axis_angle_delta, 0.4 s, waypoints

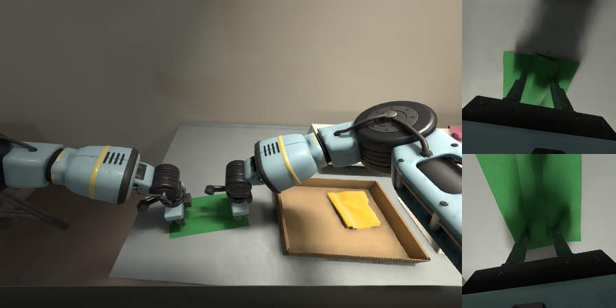R 425 -20 16, 3 0 -100, 99 15 3, 46. L 412 170 15, 2 0 -100, 99 15 3, 48. Base. Head 0 46. Camera 162 0 577, 70 0 -72, 0 -100 0

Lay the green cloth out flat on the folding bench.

right position: -0.3 -0.1 0.0; rotation: 0.14 0.99 -0.06 0.4; gripper: 3.6
left position: -0.2 0.0 -0.1; rotation: -0.03 0.96 0.28 0.1; gripper: 3.8
base: 0.0 0.0 0.0
head: -0.4 0.1
